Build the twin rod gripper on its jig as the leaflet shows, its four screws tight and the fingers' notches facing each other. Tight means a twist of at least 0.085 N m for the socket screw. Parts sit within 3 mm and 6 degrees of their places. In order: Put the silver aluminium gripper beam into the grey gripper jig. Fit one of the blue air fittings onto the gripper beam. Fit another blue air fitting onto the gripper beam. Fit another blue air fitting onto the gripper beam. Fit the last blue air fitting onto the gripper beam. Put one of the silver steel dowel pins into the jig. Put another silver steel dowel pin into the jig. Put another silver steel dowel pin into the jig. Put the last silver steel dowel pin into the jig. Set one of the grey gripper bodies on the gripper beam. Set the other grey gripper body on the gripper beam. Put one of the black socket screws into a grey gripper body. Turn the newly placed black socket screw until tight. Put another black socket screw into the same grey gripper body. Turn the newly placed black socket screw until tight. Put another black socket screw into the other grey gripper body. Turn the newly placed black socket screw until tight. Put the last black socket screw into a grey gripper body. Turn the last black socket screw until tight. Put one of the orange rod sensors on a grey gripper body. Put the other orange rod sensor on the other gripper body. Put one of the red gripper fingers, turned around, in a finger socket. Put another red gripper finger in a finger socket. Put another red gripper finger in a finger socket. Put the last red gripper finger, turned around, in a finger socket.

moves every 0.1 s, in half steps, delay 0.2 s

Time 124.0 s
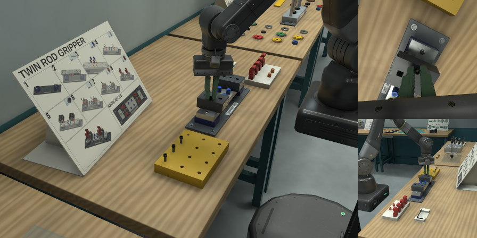C532 R528630492500600500401500517009e588501495

R502498501500616500500
R502498501500616500500
R502498501500616500500
R502498501500616500500
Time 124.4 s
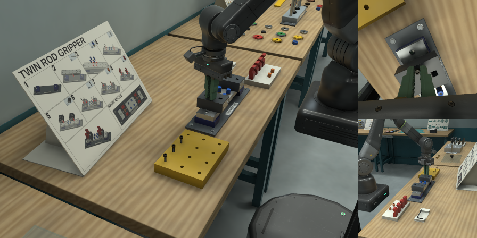C532 R528630492500600500442500581009e588501495

R502498501500616500500
R501498503500616500500
R501498503500616500500
R502498501500616500500
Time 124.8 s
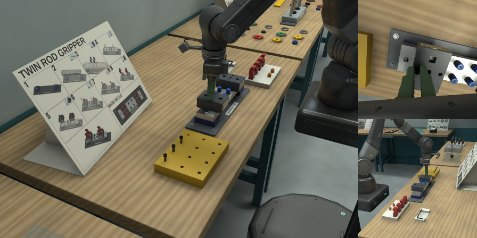C532 R528630492500600500538500593009e588501495

R502498501500616500500
R502498501500616500500
R501498503500616500500
R501498503500616500500
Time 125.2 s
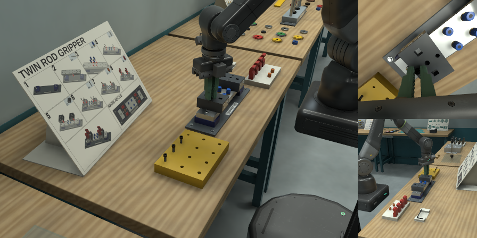C532 R528630492500600500596500529009e588501495

R503498503500616500500
R504498501500616500500
R504498501500616500500
R504498501500590500500
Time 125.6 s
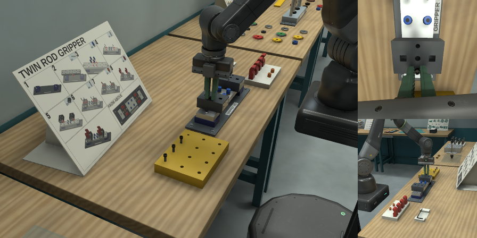C532 R528630492500600499582500443009e588501495

R504498501500542500500
R504498501500510500500
hold
hold
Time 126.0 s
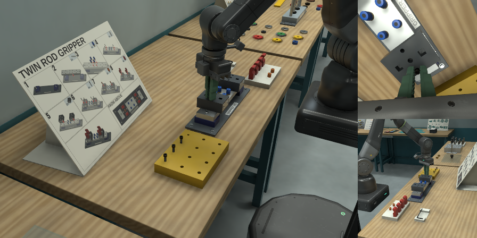C532 R528630492500600500553500415009e588501495

R504498501500500500510
R503498503500500500506
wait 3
R502498501
R500498500500472500500
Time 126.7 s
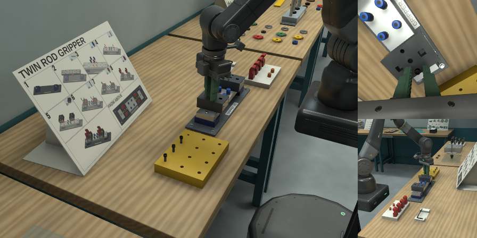C532 R528630492500600499553500415015e588501495

R500500500500426500500
R502500501500394500500
R502498501500384500500
R502498501500384500500
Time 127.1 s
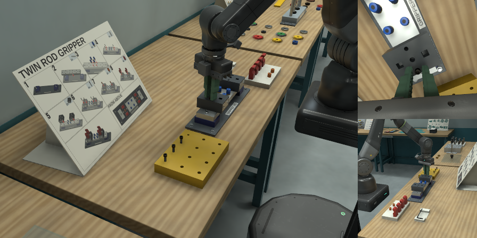C532 R528630492500600500580500440015e588501495

R502498501500384500500
R502498501499384502500
R502498501499384502500
R503500503500384500500
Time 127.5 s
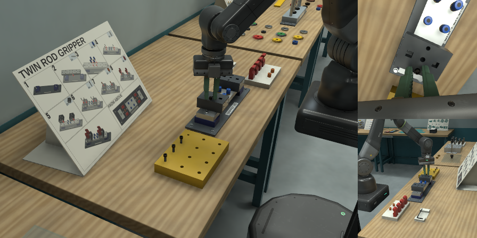C532 R528630492500600500597500525015e588501495

R503500503500384500500
R502498501500384500500
R502498501500384500500
R502498501500384500500
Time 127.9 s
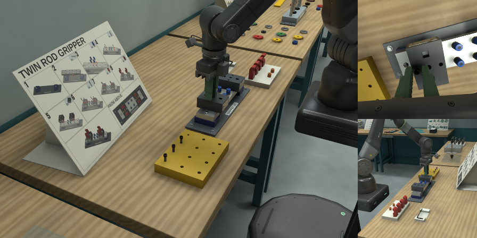C532 R528630492500600500541500591015e588501495

R502500501500384500500
R502498501499384502500
R501498503499384502500
R501498503502384501500
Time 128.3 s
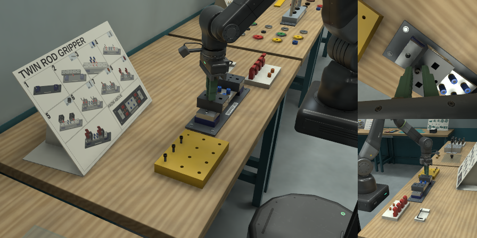C532 R528630492500600500455500589015e588501495

R502500501502384501500
R502500501500384500500
R504498501500384500500
R502498501500384500500
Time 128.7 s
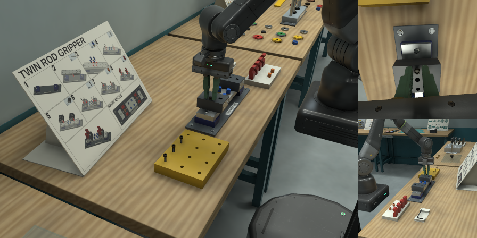C532 R528630492500600500405500531015e588501495

R502498501500384500500
R501500503500384500500
R501498503499384502500
R502498501499384502500
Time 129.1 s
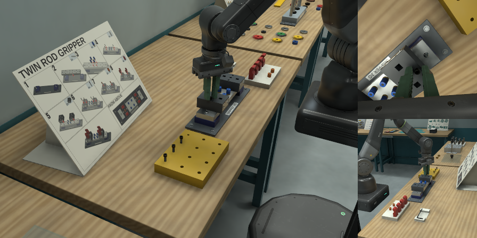C532 R528630492500600500423500437015e588501495

R504498501500382500500
R504500501500410500500
R502500501500458500500
hold
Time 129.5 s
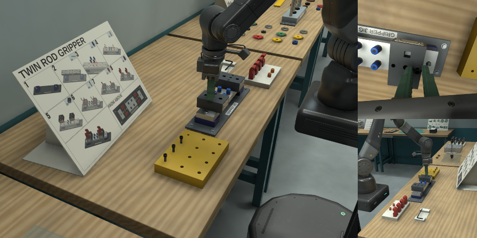C532 R528630492500600500499500400015e588501495

hold
hold
R501498503500500500485
hold
hold
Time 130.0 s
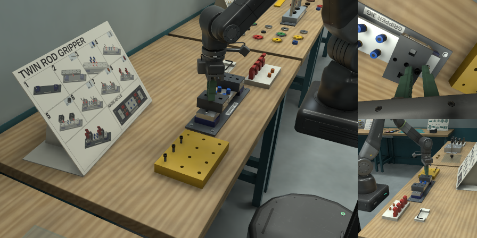C532 R528630492500600500509500400015e588501495

hold
hold
hold
R502500501500528500500
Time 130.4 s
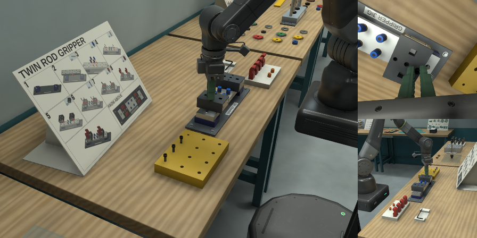C532 R528630492500600500509500400008e588501495

R502500501500574500500
R502500501500606500500
R502500501500616500500
R502500501500616500500
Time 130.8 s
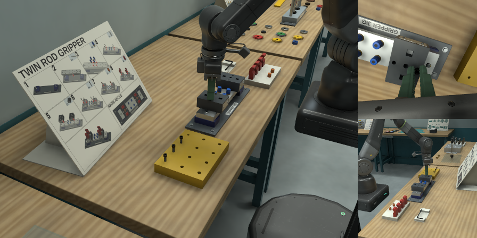C532 R528630492500600500472500404008e588501495

R502500501500616500500
R502500501500616500500
R502500501500616500500
R502500501500616500500
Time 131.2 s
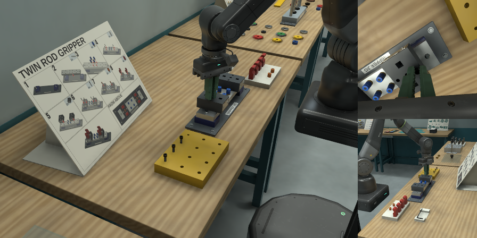C532 R528630492500600500412500452008e588501495

R502500501500616500500
R502500501500616500500
R502500501500616500500
R502500501500616500500
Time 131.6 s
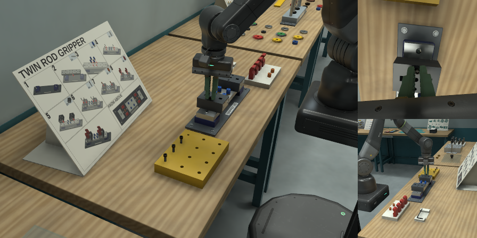C532 R528630492500600500412500548008e588501495

R502500501500616500500
R502500501499616502500
R502500501499616502500
R502500501500616500500
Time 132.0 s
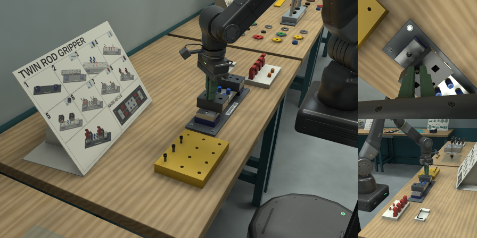C532 R528630492500600500483500599008e588501495

R502500501498616499500
R502500501498616499500
R502500501500616500500
R502500501500616500500
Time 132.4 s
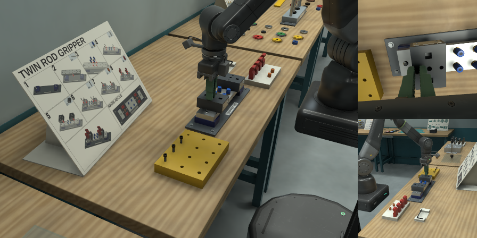C532 R528630492500600500557500582008e588501495

R502500501500616500500
R502500501500616500500
R502500501500616500500
R502500501500616500500
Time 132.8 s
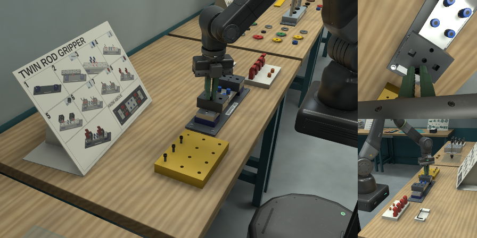C532 R528630492500600500600500496008e588501495

R502500501499616502500
R502500501499590502500
R502500501500542500500
hold
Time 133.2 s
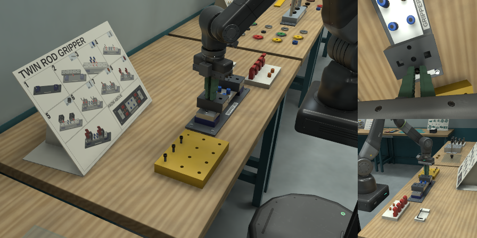C532 R528630492500600500562500421008e588501495

hold
R502500501500500500510
R502500501500500500507
hold
hold
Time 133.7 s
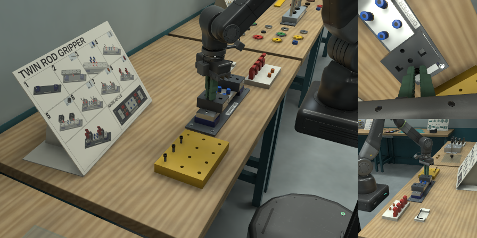C532 R528630492500600500553500415008e588501495

R502500501500492500500
R503498503500450500500
R503498503500406500500
R502498501500388500500
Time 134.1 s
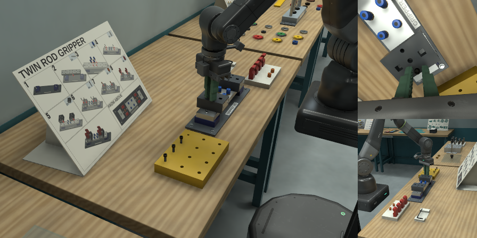C532 R528630492500600500560500420015e588501495

R502498501500384500500
R502498501500384500500
R502498501500384500500
R502500501498384499500
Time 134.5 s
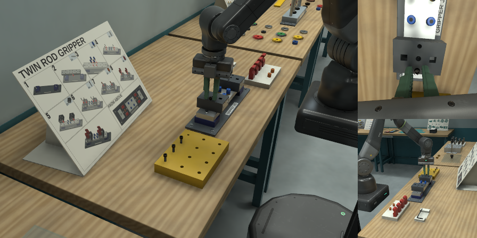C532 R528630492500600500600500492015e588501495

R501500503498384499500
R501498503500384500500
R502498501499384502500
R502498501499384502500
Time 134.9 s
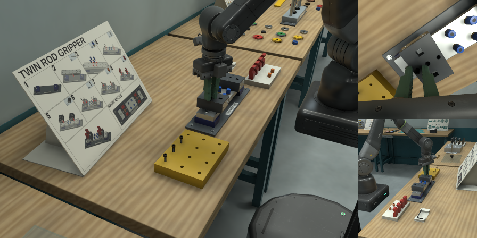C532 R528630492500600500569500573015e588501495

R501498503500384500500
R504500501500384500500
R504500501500384500500
R502498501502384501500
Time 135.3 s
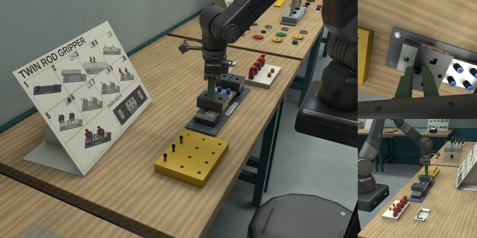C532 R528630492500600500487500599015e588501495

R501498503500384500500
R502500501500384500500
R502500501499384502500
R502498501499384502500
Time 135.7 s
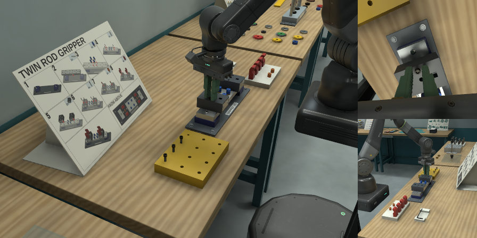C532 R528630492500600500414500552015e588501495

R501498503500384500500
R501498503500384500500
R502498501500384500500
R502498501499384502500
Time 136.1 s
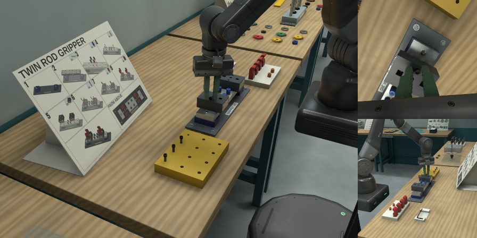C532 R528630492500600500406500466015e588501495

R502500501499384502500
R503500503500384500500
R504498501500392500500
R502498501500432500500
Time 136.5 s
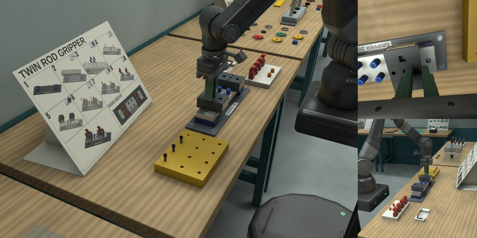C532 R528630492500600500468500405015e588501495

hold
hold
R502498501499500502500
hold
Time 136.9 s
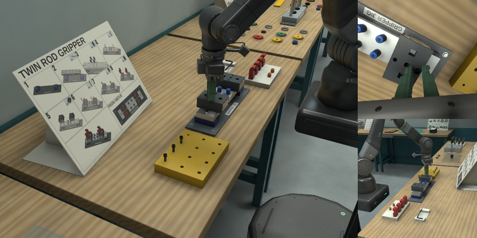C532 R528630492500600500509500400015e588501495

hold
R501500503500500500485
hold
hold
